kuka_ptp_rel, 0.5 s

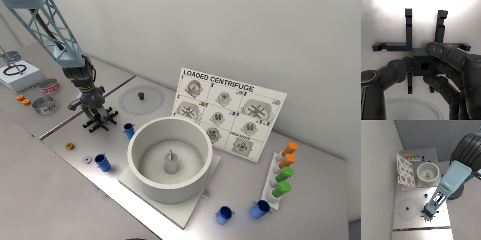R joints 6 53 7 100 -5 23 -41, 750 8 37, 7 6 -100, 73 68 9, 34, tips 0 -24 173, 30 16 174, 0 34 178, -30 16 174. Torso joints 580. Camera 111 -277 640, 66 -13 -74, -18 -98 1

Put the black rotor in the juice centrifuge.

PTP_REL {A1 0.62, A2 -4.90, A3 0.69, A4 1.22, A5 0.20, A6 3.74, A7 -0.03}
GRIP(19.4)
SET_thumb({thumb_x 0.0, thumb_y -3.3, thumb_z 3.3})
SET_index({index_x 0.0, index_y -1.0, index_z 1.3})
SET_middle({middle_x 0.0, middle_y 2.6, middle_z 2.0})
SET_ring({ring_x 0.0, ring_y 1.9, ring_z 2.3})
